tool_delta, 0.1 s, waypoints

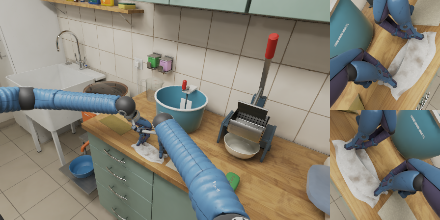R 27 653 680, -3 99 -13, 26 14 95, 0, tips 16 29 145, 16 45 140, 6 37 76, -9 36 58. L -78 654 754, -11 99 -8, -82 -14 -55, 0, tips 16 -25 145, 16 -42 139, 7 -38 70, -9 -36 58. Camera 669, 3 52 86, 100 -6 0

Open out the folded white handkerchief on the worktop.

R499499504500500500500t502537494i505471482m501499498r500499500 L500501504501501500501t501463494i505527483m501501497r500501500
